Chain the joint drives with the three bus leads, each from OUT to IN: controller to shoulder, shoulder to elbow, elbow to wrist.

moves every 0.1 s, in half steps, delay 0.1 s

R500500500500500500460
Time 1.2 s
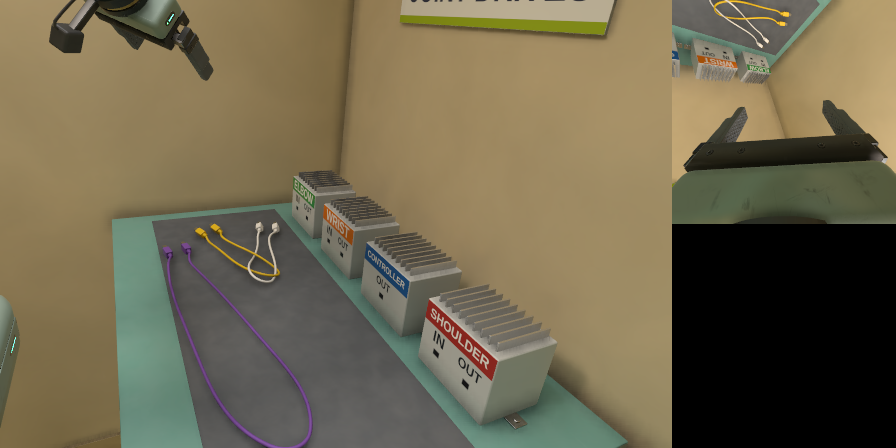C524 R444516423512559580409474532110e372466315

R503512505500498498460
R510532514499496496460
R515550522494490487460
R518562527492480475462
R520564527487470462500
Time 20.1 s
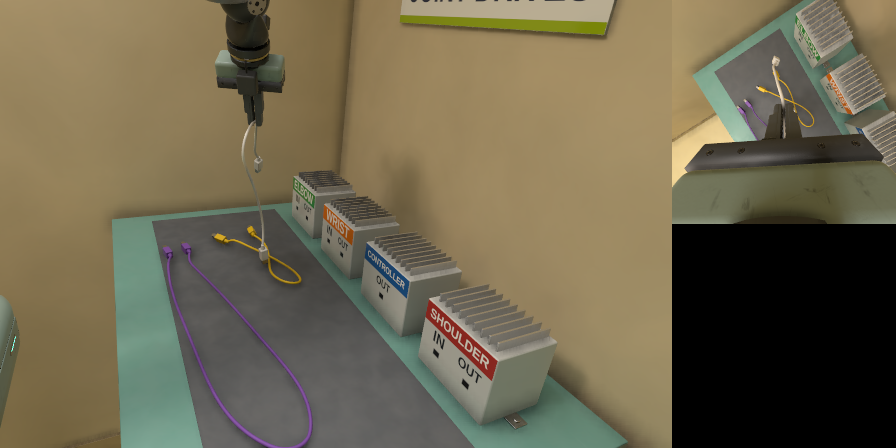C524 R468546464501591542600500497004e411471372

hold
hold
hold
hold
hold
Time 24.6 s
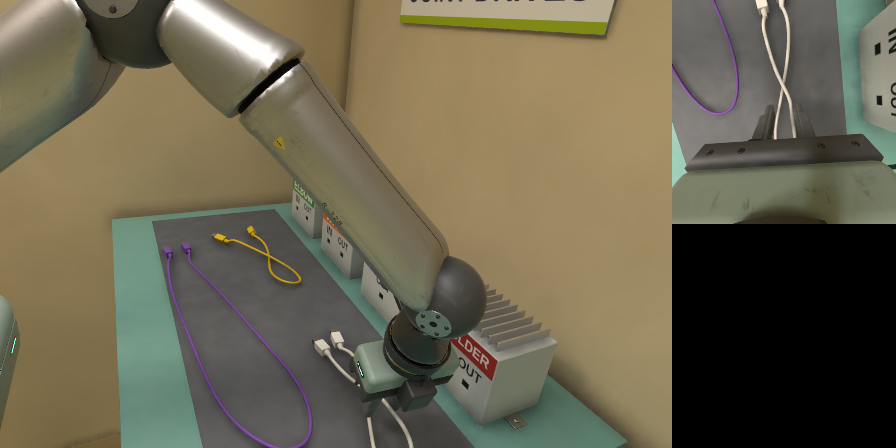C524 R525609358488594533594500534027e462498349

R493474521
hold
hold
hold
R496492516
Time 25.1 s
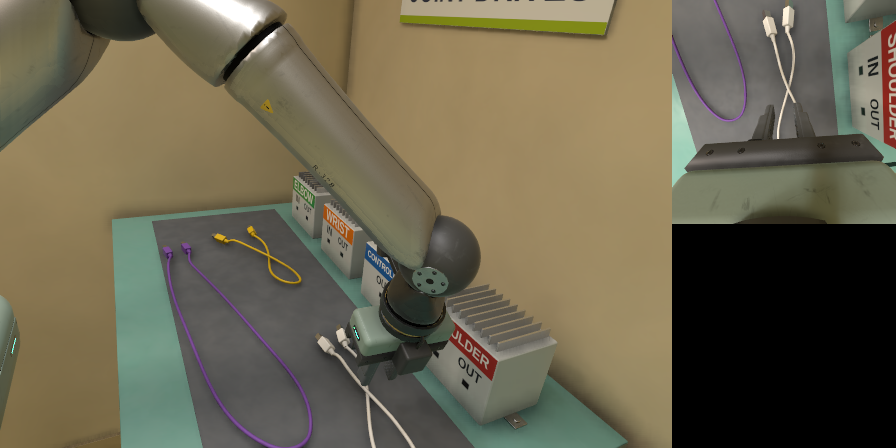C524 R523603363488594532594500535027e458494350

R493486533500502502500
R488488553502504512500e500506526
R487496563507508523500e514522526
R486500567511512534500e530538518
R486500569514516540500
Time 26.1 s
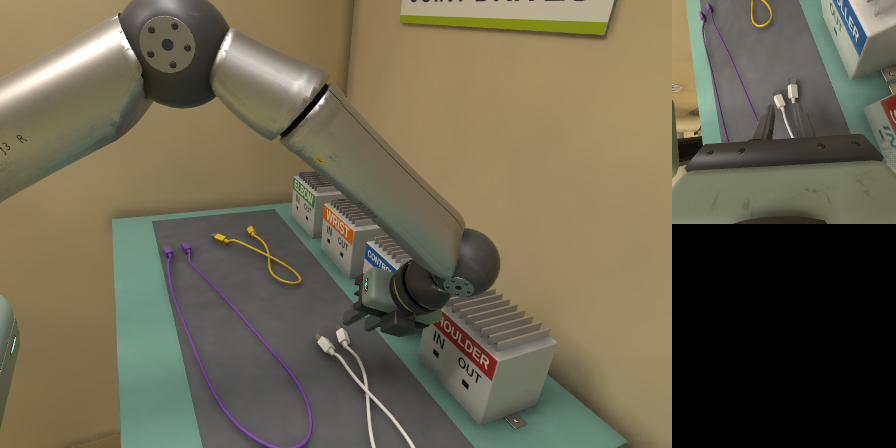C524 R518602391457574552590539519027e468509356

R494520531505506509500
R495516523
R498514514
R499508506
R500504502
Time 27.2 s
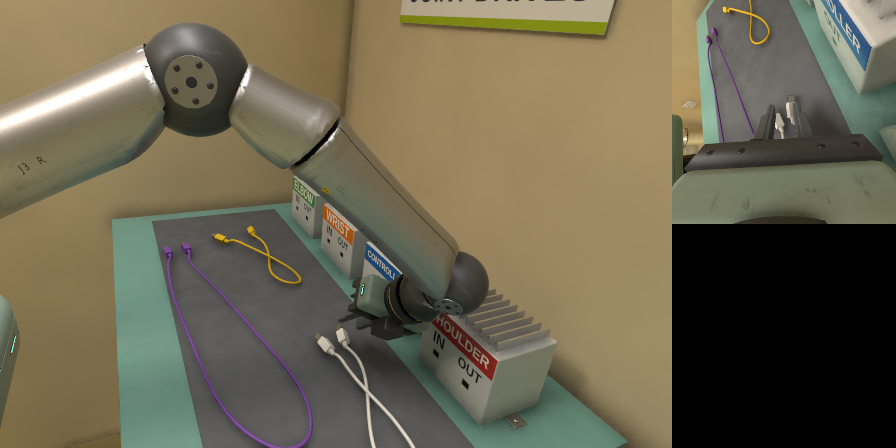C524 R516609399454568556587546517020e471515358

R499530504498498498500
R498524502
R498520500
R498512500
R498506500e499502506
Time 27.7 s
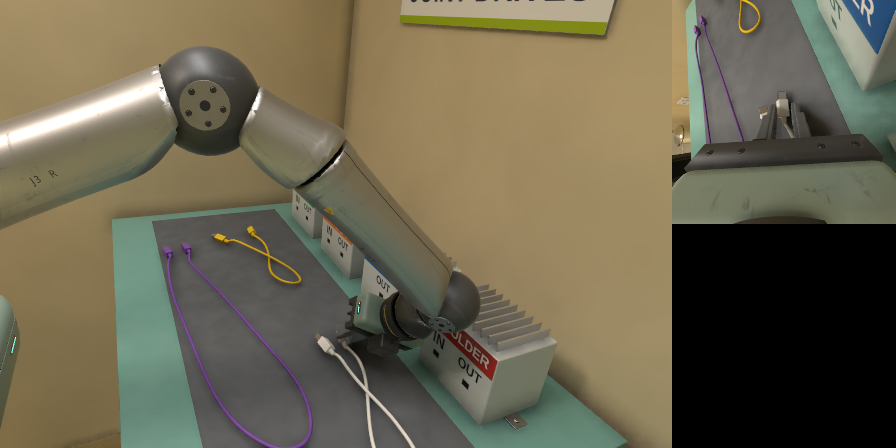C524 R516617400453569555588545517020e473519359

Re499502508
R500504500500500500494
hold
R500504500499500496500
R498506500503500482500
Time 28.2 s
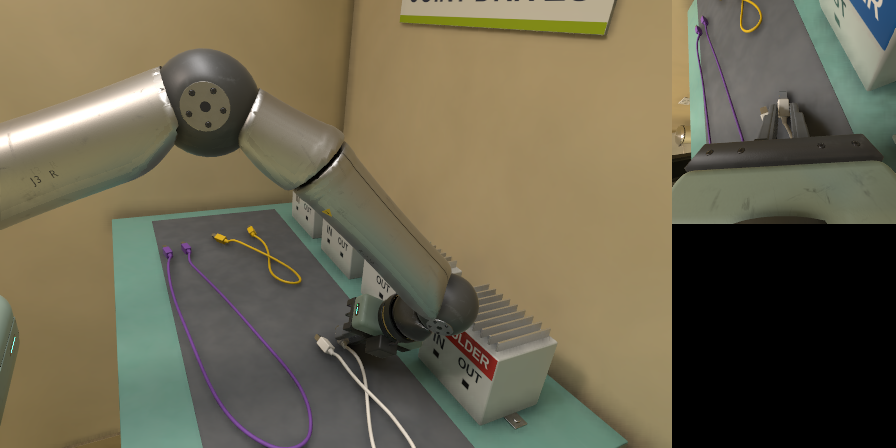C524 R515617400453569555587546518017e473520360

R494506499506500469500
R494508497507502465500
R494510497507500467492
R496504497503500478492
R498500500499500492492
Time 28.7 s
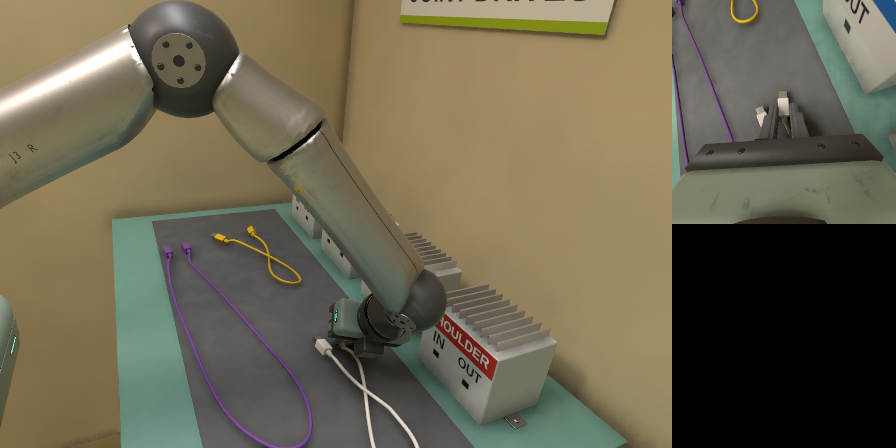C524 R514618399471575559596522519016e468509358

hold
R500498500
R500488500
R500478500
R498474500
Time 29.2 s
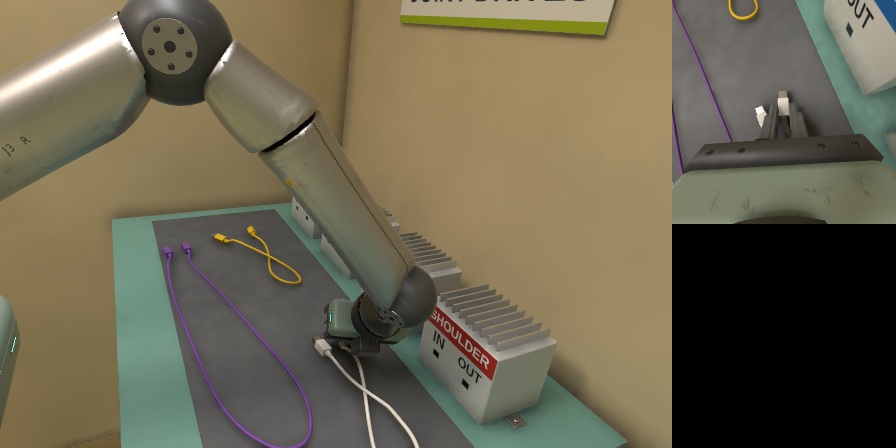C524 R513617399474577559596519519015e467507357

R500476500
R500484500
hold
hold
hold
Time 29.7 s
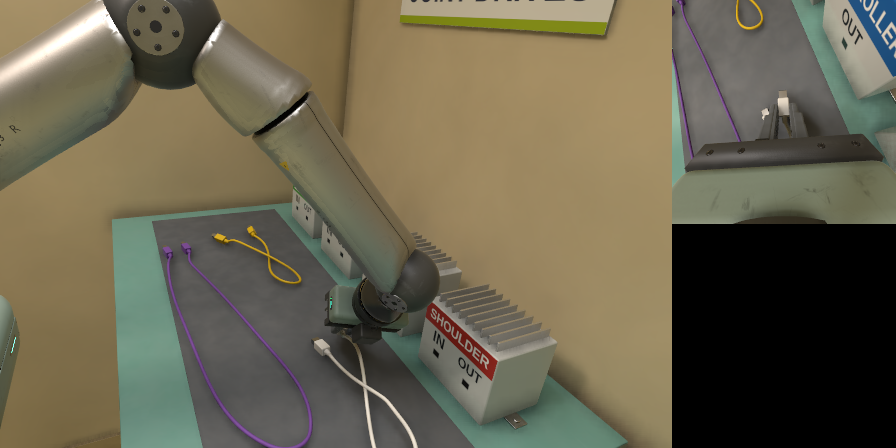C524 R513612399474577559596519519015e465504357

R500482502500506500500
R499464506500514498500
R498460512501528496500
R500468516501544494500e455448502
R499478520499554492500
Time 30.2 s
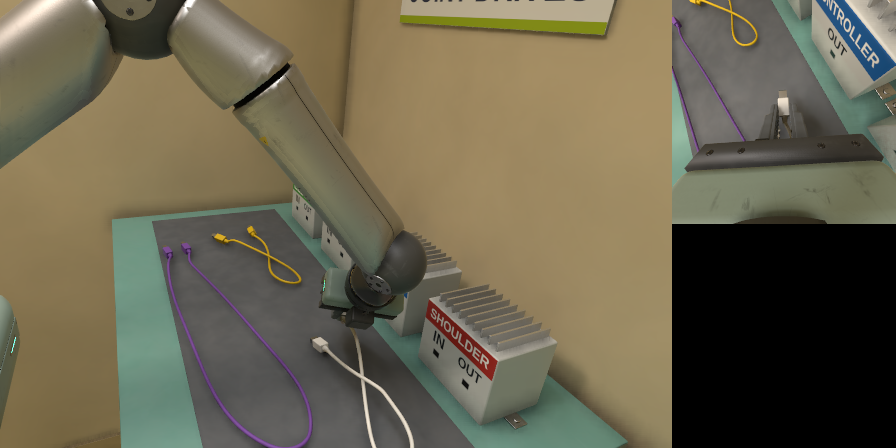C524 R513606401485577562599517503015e460498356

R499484524499558492500
R498490526497558492500
R498496528497558492500
R500500528497556493500
R501504524495554495500e462484537
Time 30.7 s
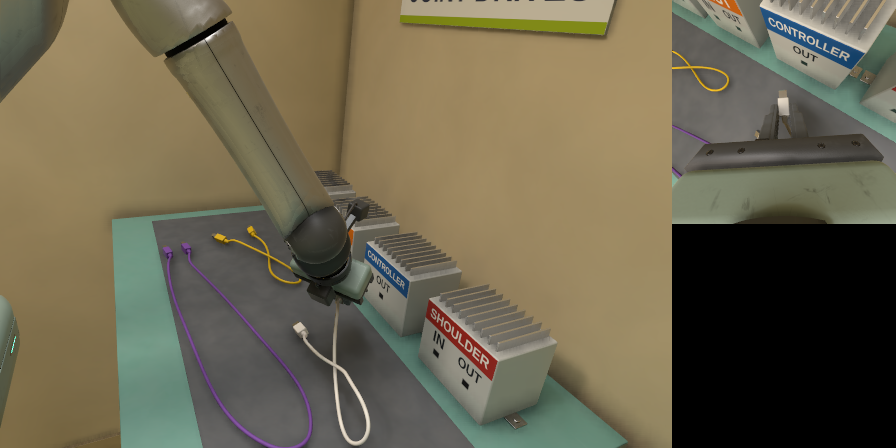C524 R513603408525577558587509451015e447485358

R503508525495554495500e456492570
R505510523493554495500e449502592
R509512520493550495500e447512600
R511516520495544495500
R518518519497532495500
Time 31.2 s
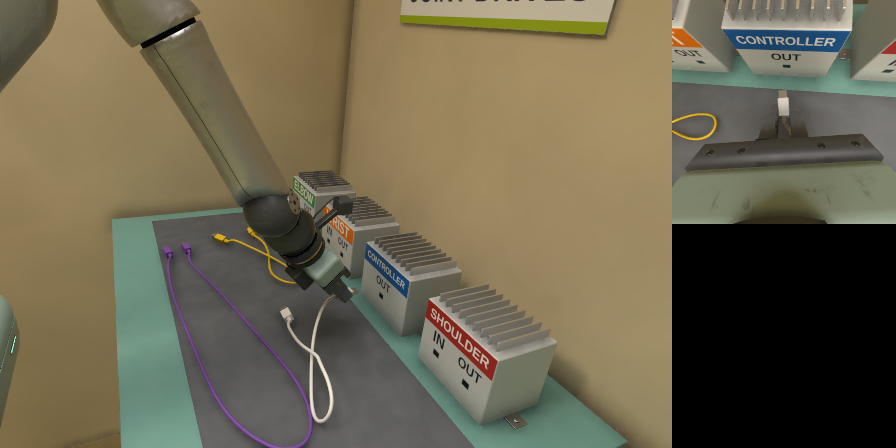C524 R514606414551579535553502416015e436484376

R522520519497518495500e478536570
R520520515498510498500e491534551
R516518512e499526532
R511512506
hold
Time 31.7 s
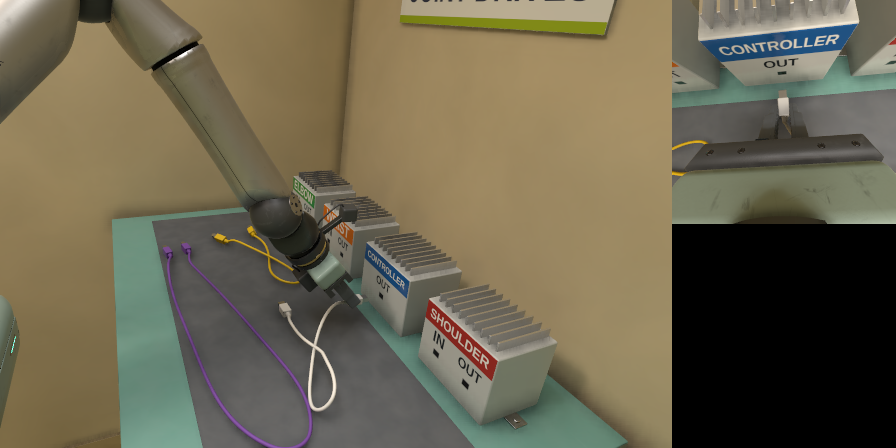C524 R519611417556578526542500409015e432492392

hold
R500500500
hold
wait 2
R508498503
R518498505
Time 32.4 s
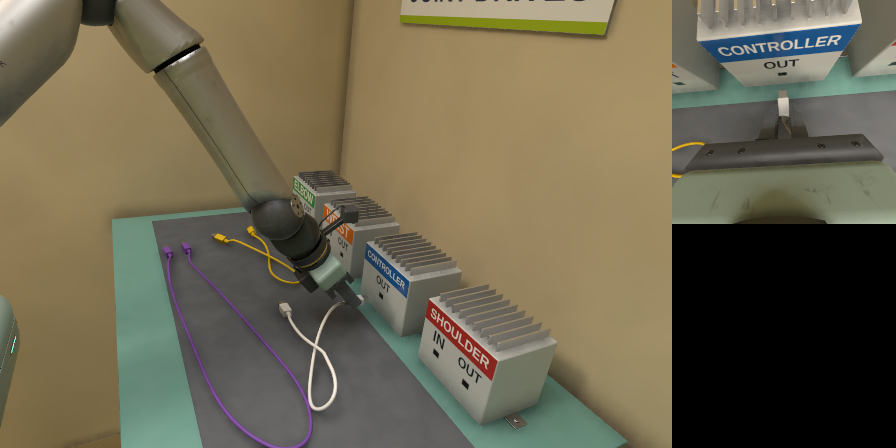C524 R519611418556578526542500409015e432493393

R519498507
R519498507
R515500508
R513500506
R511498506500500498500
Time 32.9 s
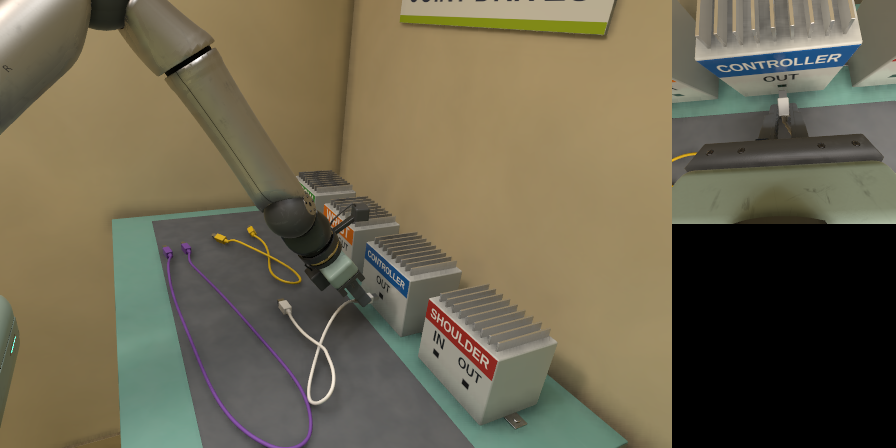C524 R524611419556578526542500409015e436494391

R511498506
R511500506
R511500506
R515500508
R517500508
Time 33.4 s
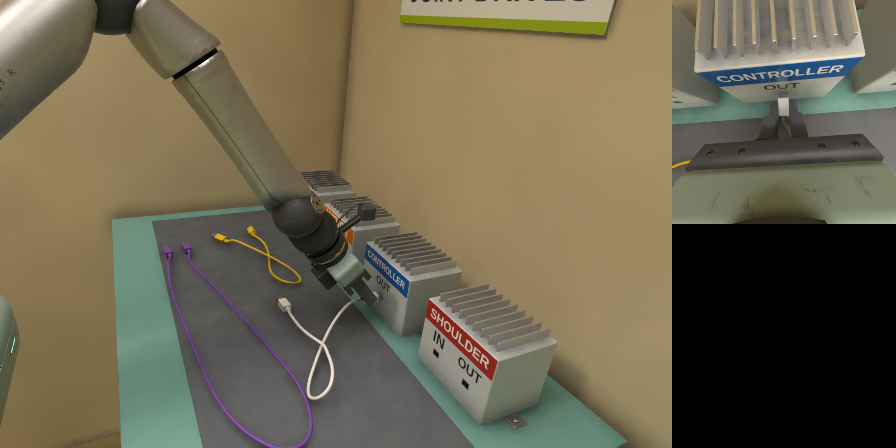C524 R526611421557578526542500409015e437495390

R517500508
R521500509
R517500508500500498500
R513500506
R508500503
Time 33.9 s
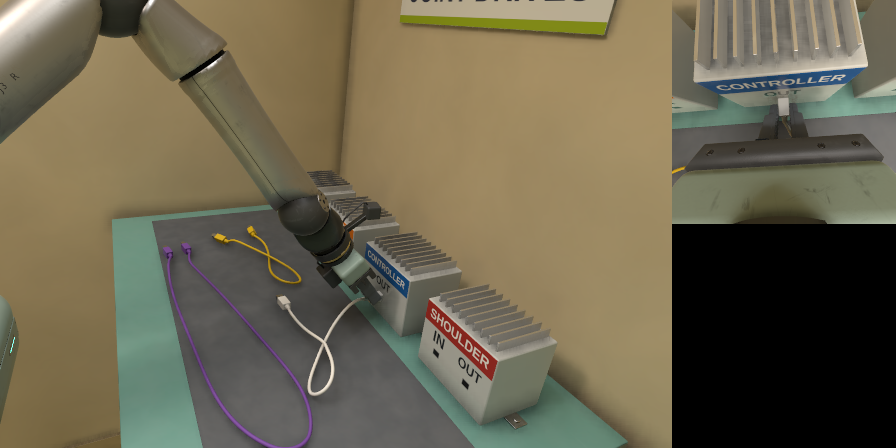C524 R528611421556579525542499409015e440496389

R504500501
R500500500
R496500497
hold
hold
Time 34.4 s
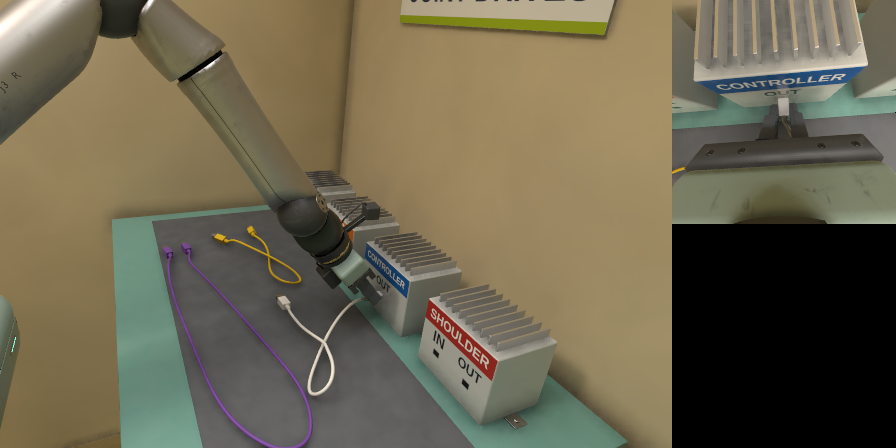C524 R528611421557578526542499409015e438496391

R500500500500500500500
hold
hold
hold
R500500500500500500513
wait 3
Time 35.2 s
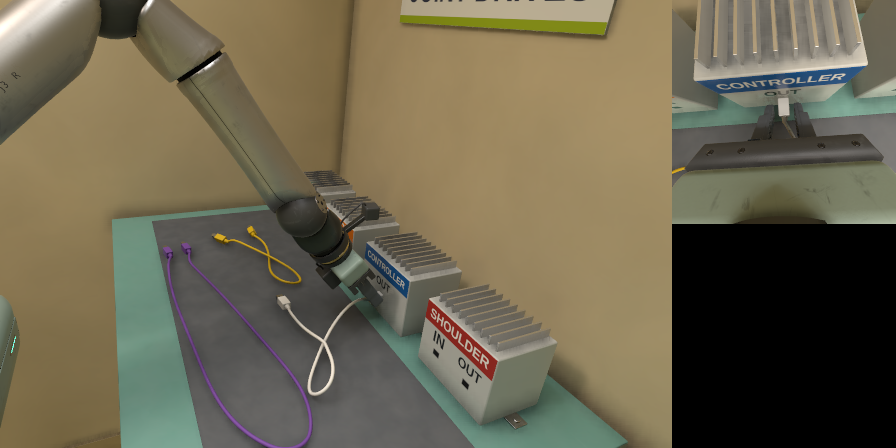C524 R528611421557578526542499409028e438496391

R498498500
R487488494
R469474490
R455468490500490498500
R451470491503476496500
R455478492505460497500e495468461
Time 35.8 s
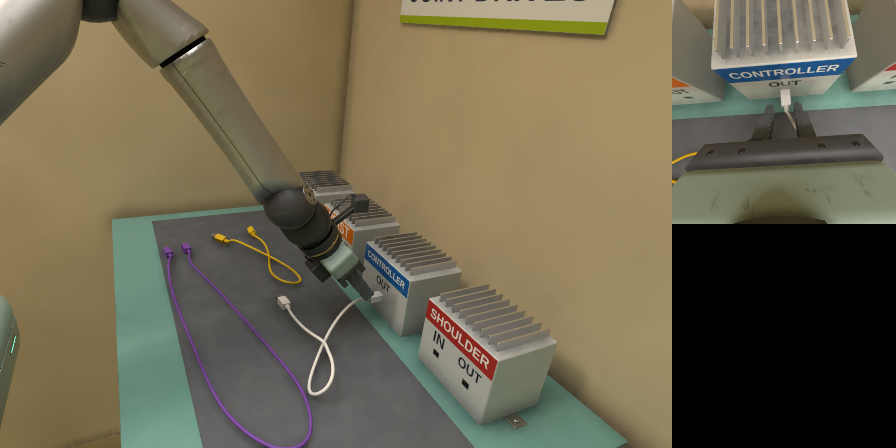C524 R522606420557577528545499411028e432491390

R460486494505448495500e517474450
R464492497503442496500e527484449
R466496499502440500500
R467496501500440502500
R468498499495442503500
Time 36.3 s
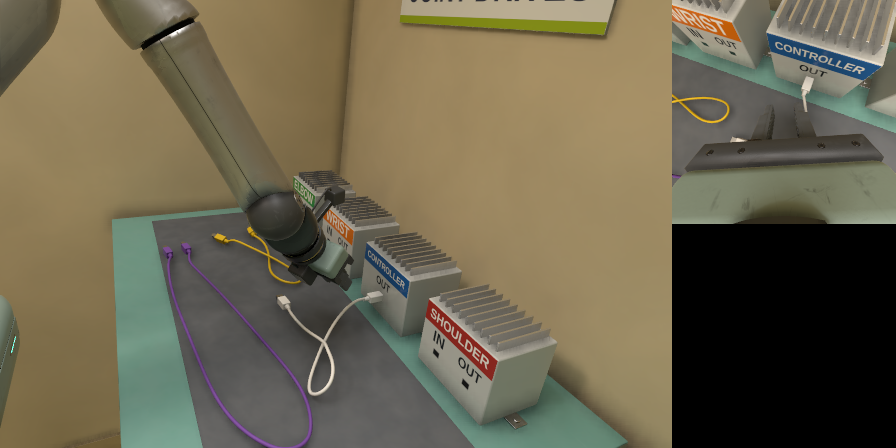C524 R511602419540574554581499441028e435485378

R465500501493442503500
R466502499489442505500
R467502501485442504500
R469502502484444502500
R469504502480444499500e498514528
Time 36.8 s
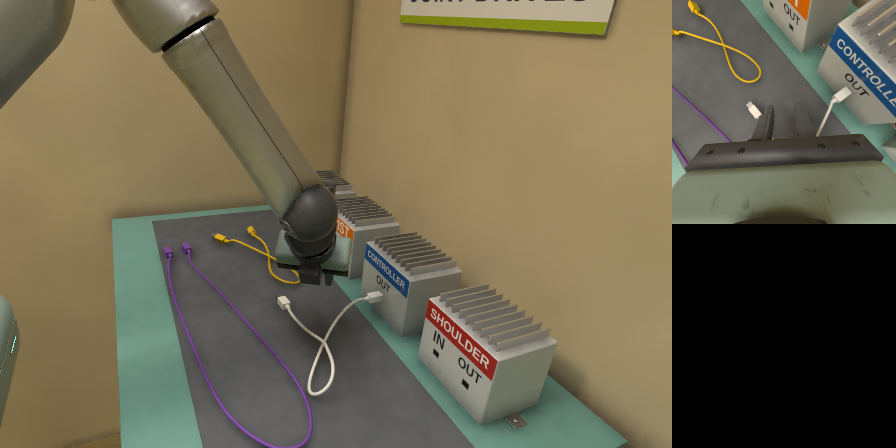C524 R502602419505580560600500492028e440487375

R467506503478446497500e491514535
R467508505479452495500
R469510506479458493500
R471514508483468494500
R474518510489478494500
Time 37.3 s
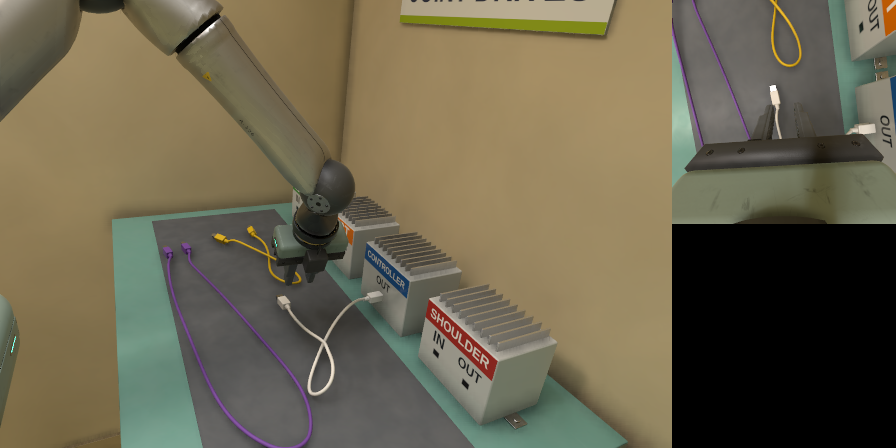C524 R493604420483590539592500539028e438490383

R480518509
R486518510498496500500
R493512507
hold
hold
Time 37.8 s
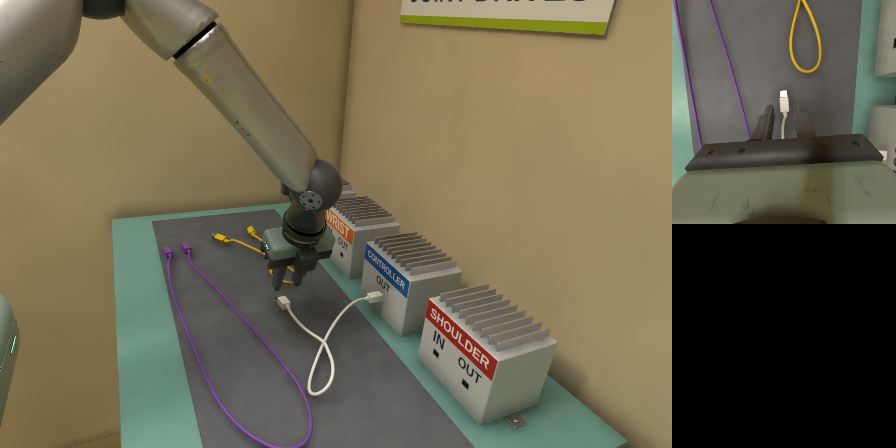C524 R488608423481593532587500549028e436491387

hold
hold
R500516500500502500497
R498532502502502500497
R497536504
R497530504
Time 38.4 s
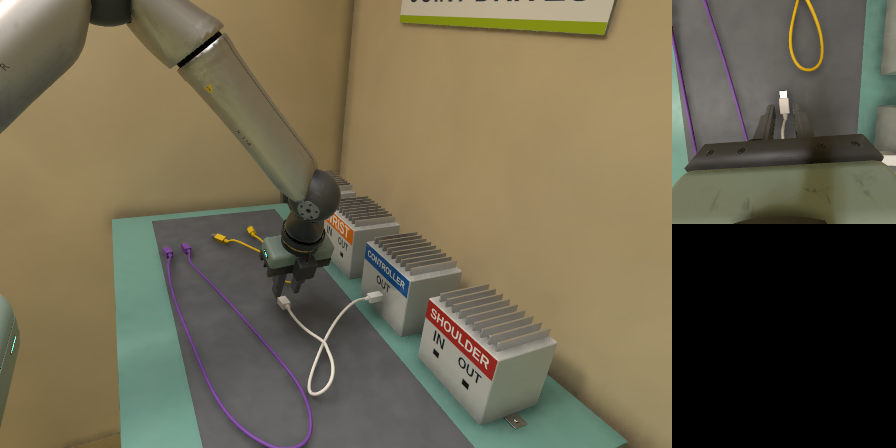C524 R488613423481592533588500548025e438493387

R500528502e506516513
R500526500
R498518500
R500510500
hold
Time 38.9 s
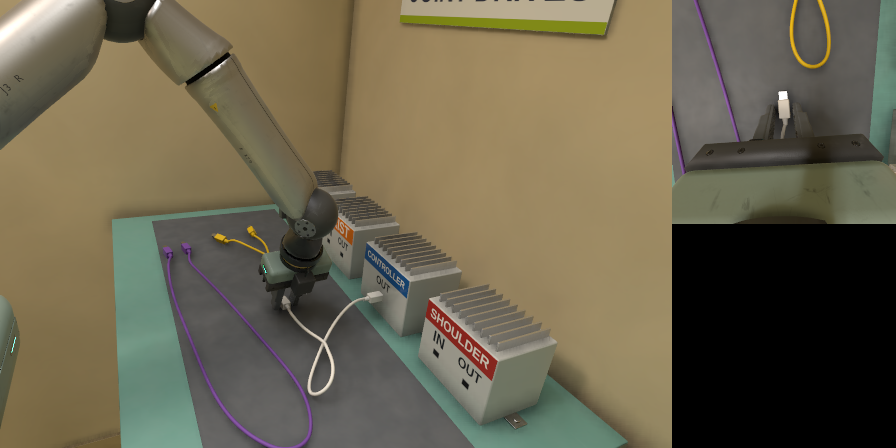C524 R488619423481592533588500548025e440497389

hold
R500500500500500498490
hold
hold
R500500500500500500497
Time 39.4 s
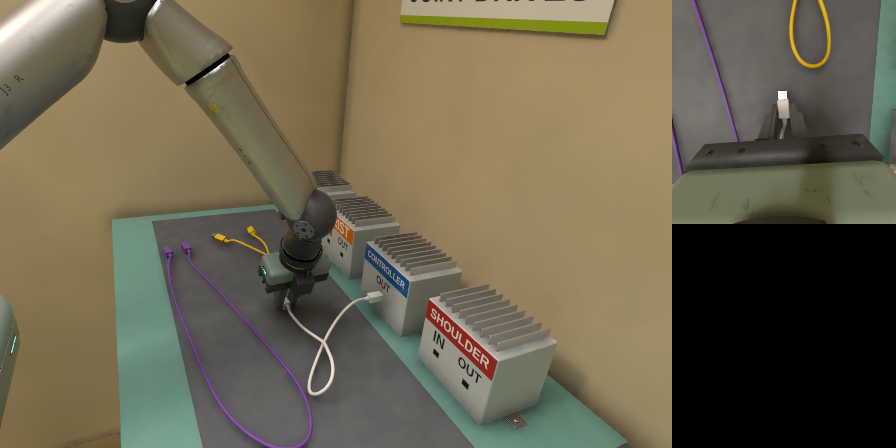C524 R488620424482593534588499548015e441497389

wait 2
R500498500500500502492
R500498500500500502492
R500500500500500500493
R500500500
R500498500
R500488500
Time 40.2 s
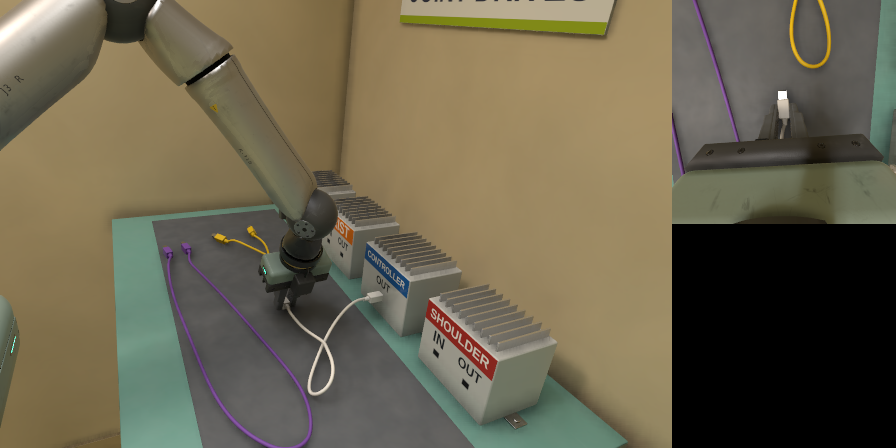C524 R488619424482592533588500548015e441497389

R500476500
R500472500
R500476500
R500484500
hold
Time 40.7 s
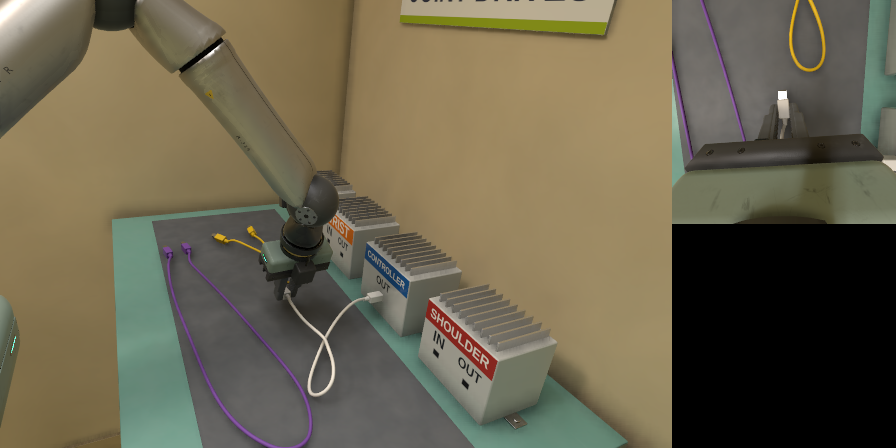C524 R488613423482592534588500548016e438494388

hold
hold
R502482498500502500500
R507462493500504500500
R519452478500514500500
R534456462500526500500
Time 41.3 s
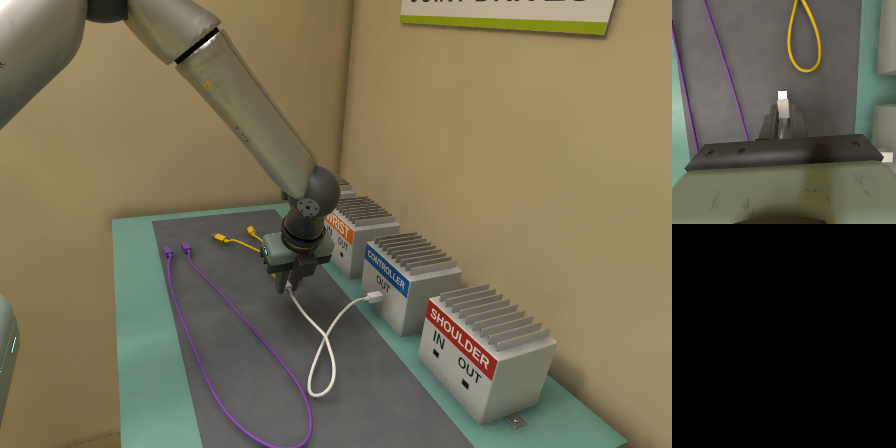C524 R489609423482592534588500547015e437491386

R543472452500538500500e495484481
R547490450500548500500e500492486
R547498452502554500500e504494486
R545498452502554500500
R543500456500554500500
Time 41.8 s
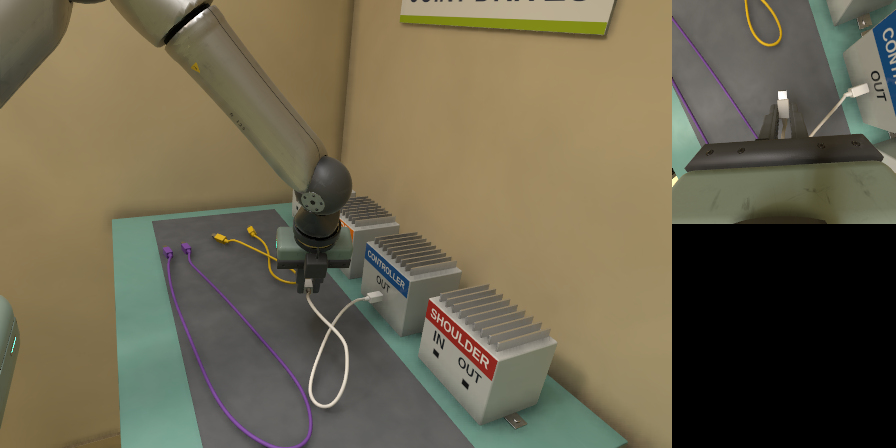C524 R500603411496592539599500510015e436487381

R543502456500554500500
R543500454500554498500
R543500454502554498500
R543500454502554500500e499502504
R543500454500554500500
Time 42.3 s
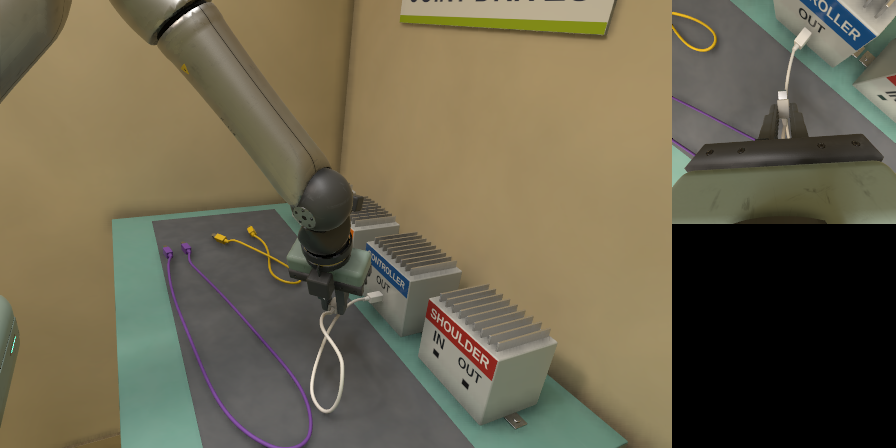C524 R511603398516592537592500460015e436486378

R543500456500554498500
R543500454500554498500
R545502454500552498500
R548506458500546498500
R549516467500534500500
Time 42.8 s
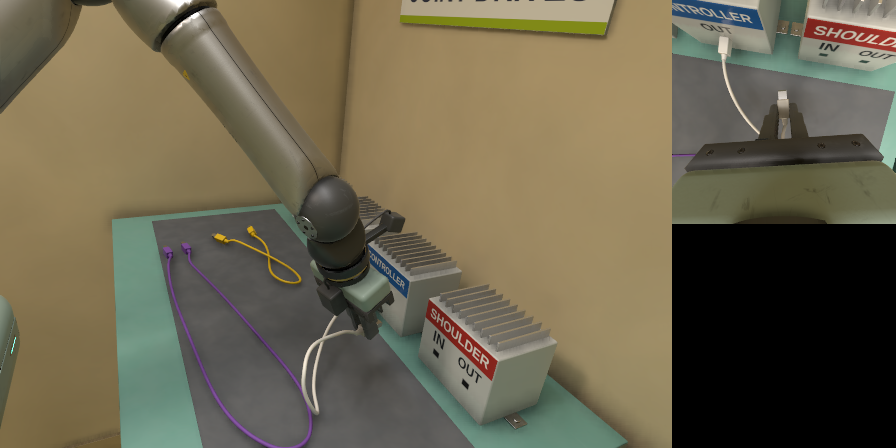C524 R523603385533591524560500420015e437488381

R549526479500524500500e531540521
R542532492500514498500e532540519
R532530501
R522524503
R514518504
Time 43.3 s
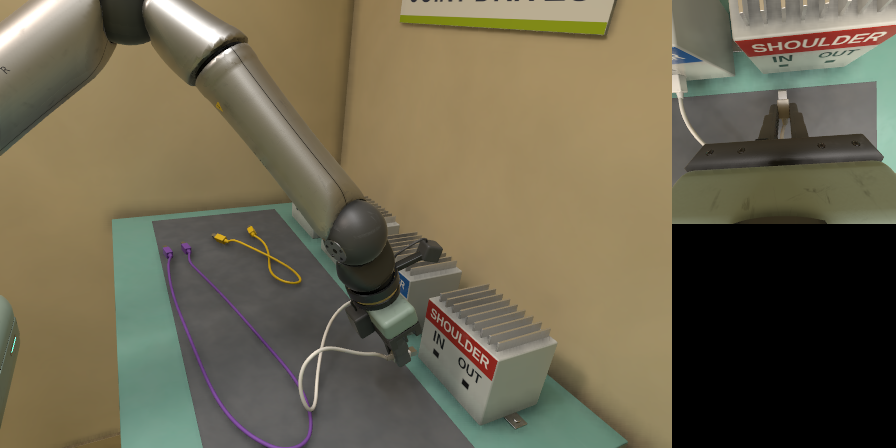C524 R534609380537591517542500409015e445498385

hold
hold
R500500500
hold
hold
hold
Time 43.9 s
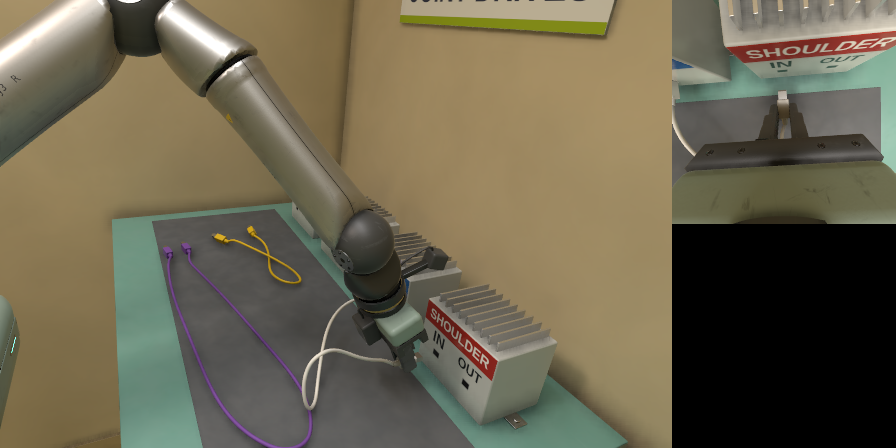C524 R537612380538591517542500409015e447500385

R508500503500502502500
R518500505
R521500507
R519500509
R515500508
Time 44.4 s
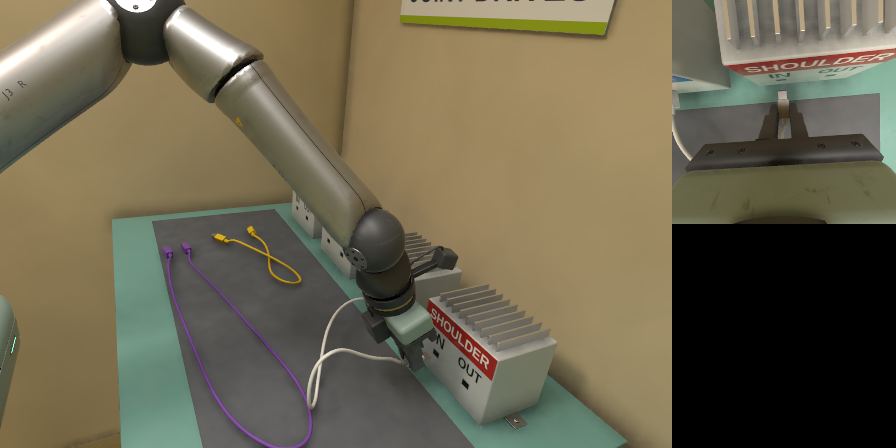C524 R540612381537591517542500409015e449502386

R513500506
R511500506
R511502506
R511500506
R511500506
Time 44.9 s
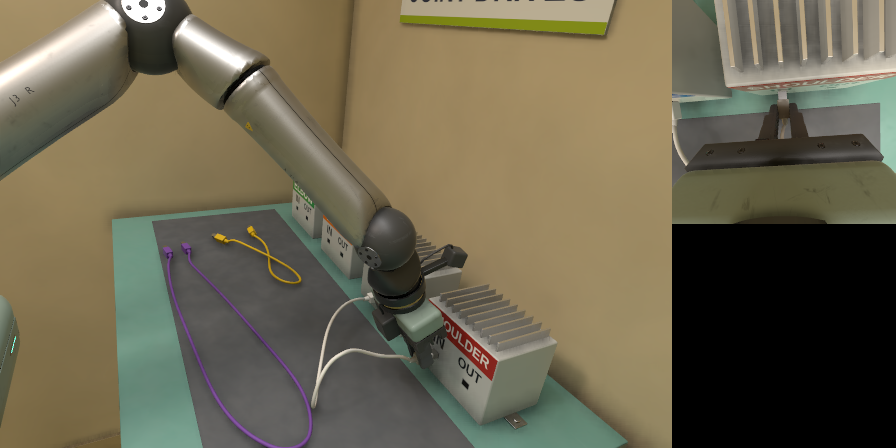C524 R544612383537591517542500409015e450505387

R513500506
R515500508
R519500509
R519500509
R515500508
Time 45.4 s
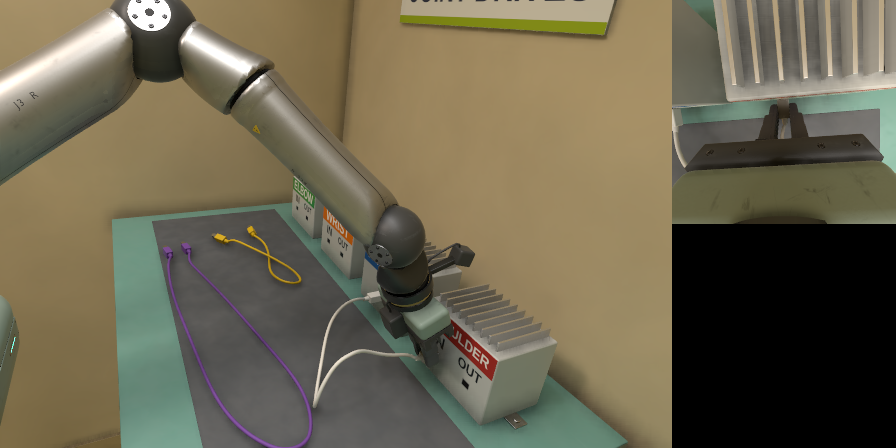C524 R546612384536592517542500409015e451507388

R513500506
R507500505
R502500502
R498500500
R496500497
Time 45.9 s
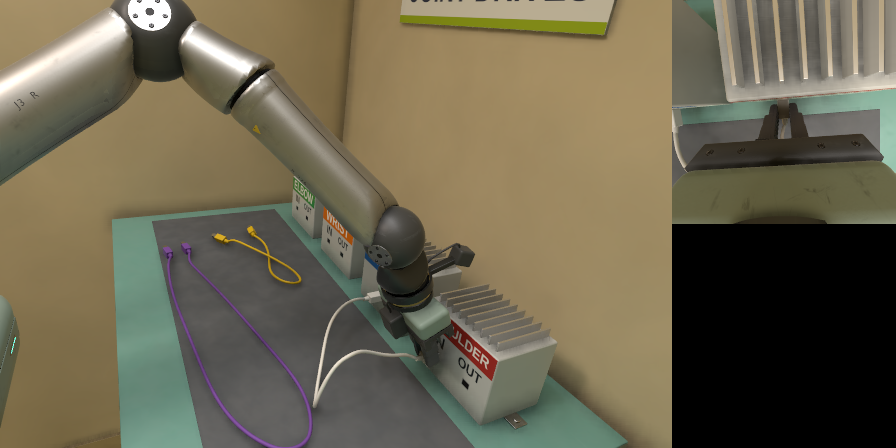C524 R546612384537591517542500409015e451507388

hold
hold
R500500500
hold
hold
hold
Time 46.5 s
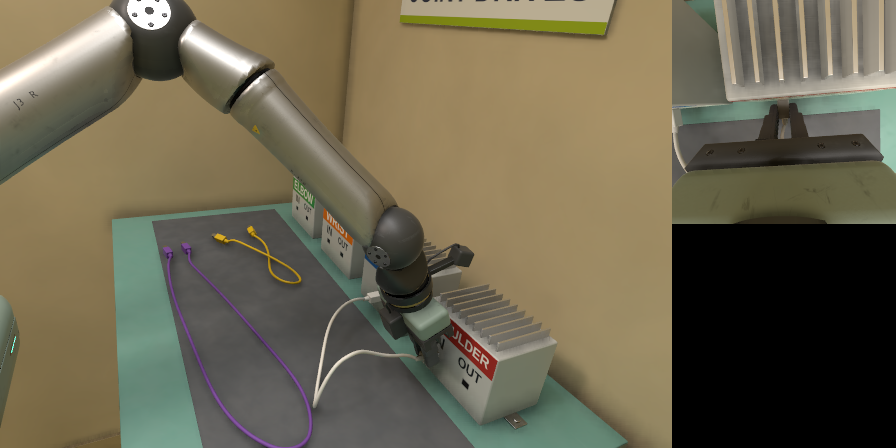C524 R546612384537591517542500409015e451506387

R500500500500500500513
hold
hold
hold
R494492499
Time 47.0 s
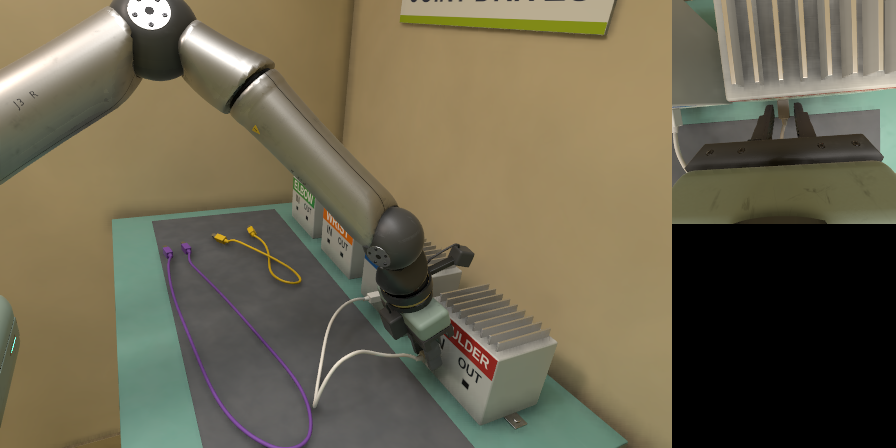C524 R546612384537591517542500409028e451506387

R484476496
R468460499
R441452514502498500500
R420458535504490503500
R408478554504482503500e440448496
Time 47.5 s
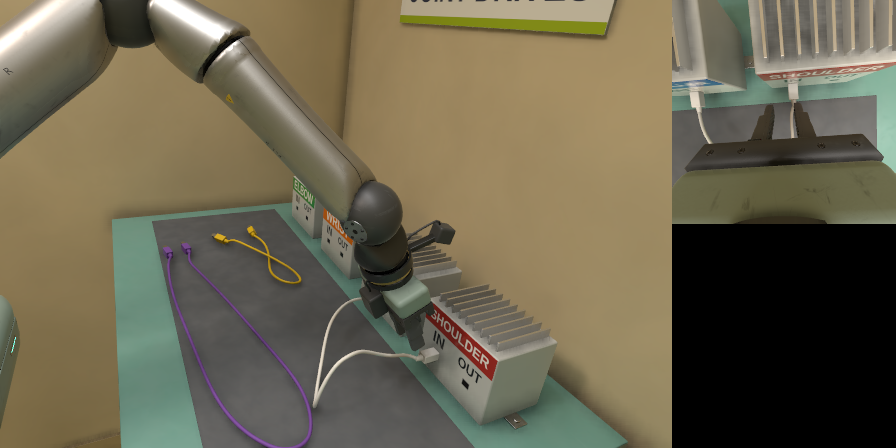C524 R536603386537591519543501410028e444498387

R402496563505472505500e449456491
R400500565507462507500e464464481
R404500561509456509500e475470478
R408500562509452509500e484478482
R413502560508452511500e490484486
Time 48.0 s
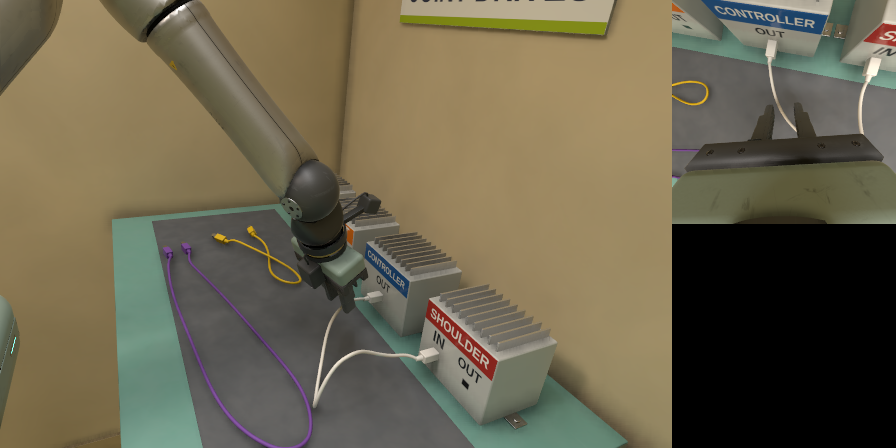C524 R510602403523591534570509429028e432486383

R413500558508452513500e491492493
R413500558506450513500e492496501
R413500558506450513500e491500507
R413500558504450513500e492504513
R413500558504450513500e492506517
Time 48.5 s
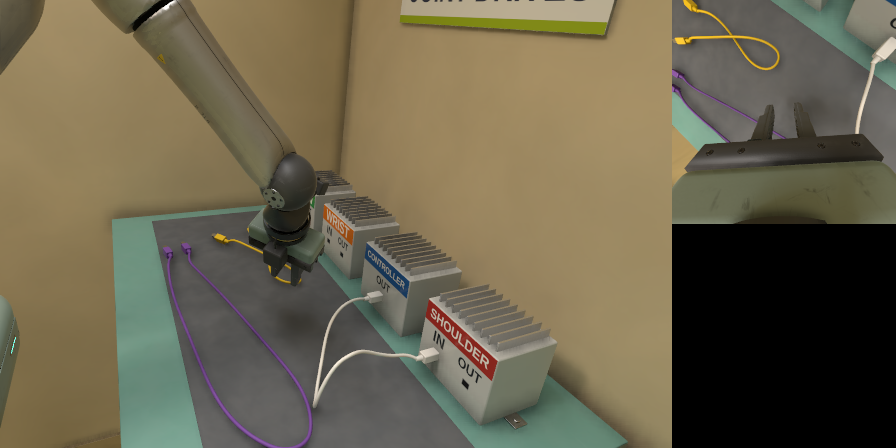C524 R486602420494589545592522468028e428483382

R413500556502452514500
R413500556500452514500
R415500559500452514500
R415500557498452514500
R415500557496452512500e484522538
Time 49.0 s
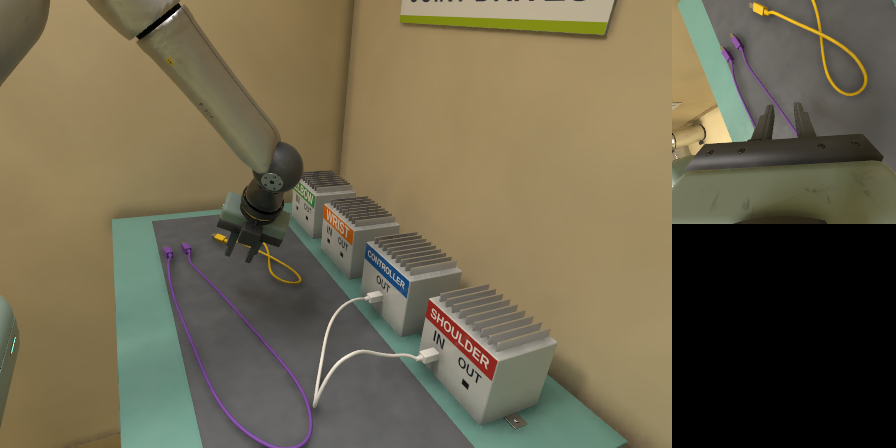C524 R463602436464586535593534513028e426486388

R413500558496454512500e480524544
R411500560496458512500e480524542
R411500558497464510500e476522539
R413502558497470508500e471522536
R419508557497480506500
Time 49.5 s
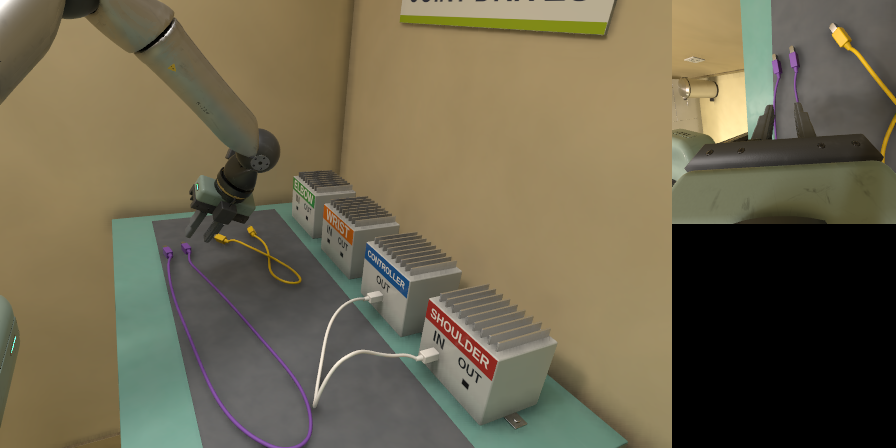C524 R439601453445583514577543546028e421492399

R430514551497488504500
R451520535500494500500
R470522524
R486520516500500500500
R492516511
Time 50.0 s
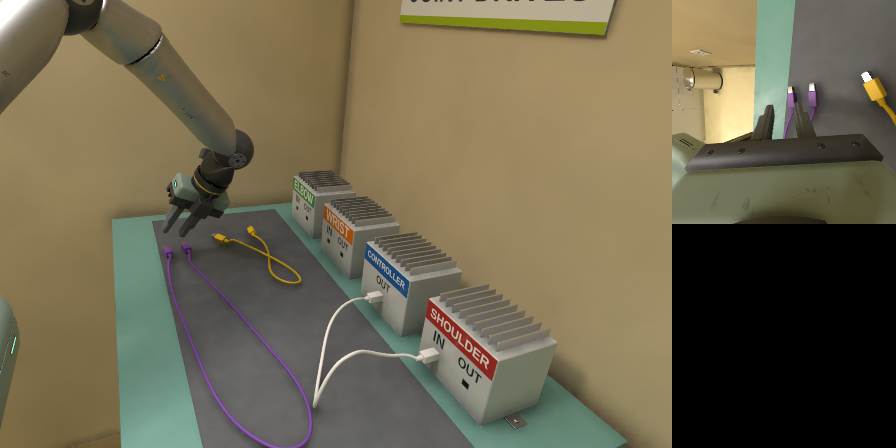C524 R425606463443582508572545552028e416497406

R495508505
hold
hold
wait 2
R498518500500498500492
R498536502498498500500
